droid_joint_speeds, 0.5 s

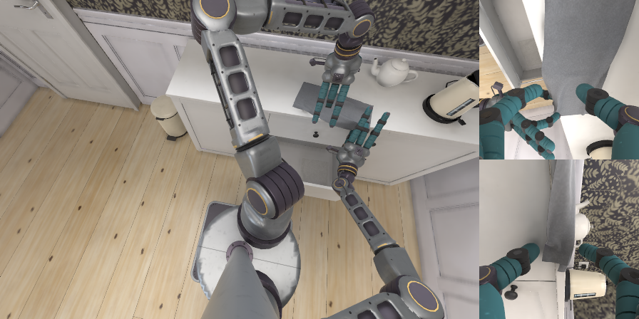R joints -13 107 41 84 131 40 137, 468 698 847, 23 97 -3, 1 2 100, 70, tips 0 -50 231, 37 164 207, 0 48 234, -37 164 207. L joints -41 -50 -74 113 -65 67 -121, 267 752 1004, 21 4 -98, 19 98 8, 60, tips 0 45 232, 37 -163 208, 0 -43 234, -37 -164 206. Torso joints 58. Camera -38 61 1734, -7 36 -93, 98 19 0

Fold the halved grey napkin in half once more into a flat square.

[0.04, -0.02, -0.01, 0.04, -0.02, 0.00, 0.00, 0.65, 0.000, 0.000, 0.000, 0.000, 0.000, 0.000, 0.000, 0.000, 0.000, 0.000, 0.000, 0.000, 0.01, 0.00, 0.01, 0.01, 0.00, 0.00, 0.00, 0.70, 0.000, 0.000, 0.000, 0.000, 0.000, 0.000, 0.000, 0.000, 0.000, 0.000, 0.000, 0.000, 0.000]
